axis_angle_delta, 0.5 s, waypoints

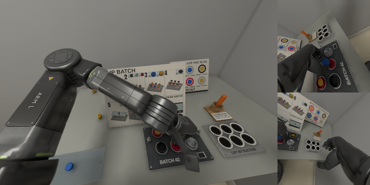R 300 -303 303, 0 0 -100, 100 0 0, 60, tips 15 10 124, 21 85 126, 4 85 125, -12 85 122, -27 83 111. L 345 -66 82, 0 0 -100, -57 82 0, 15, tips 15 -26 124, 15 -66 126, 7 -45 63, -10 -43 56, -22 -42 51. Base. Camera 155 25 462, 72 25 -65, 29 -96 -5

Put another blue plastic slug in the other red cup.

right position: 0.0 0.0 0.0; gripper: 6.0; thumb: 0.0 0.0 0.0; index: 0.0 0.0 0.0; middle: 0.0 0.0 0.0; ring: 0.0 0.0 0.0; little: -0.1 0.3 -0.2
left position: 0.0 0.0 -2.5; rotation: -0.16 -0.21 -0.96 1.2; gripper: 0.0; thumb: 0.1 -1.1 -0.2; index: 0.1 1.2 -0.3; middle: 0.0 0.0 0.1; ring: 0.0 0.1 0.0; little: 0.0 0.0 0.0
base: 0.0 0.0 0.0
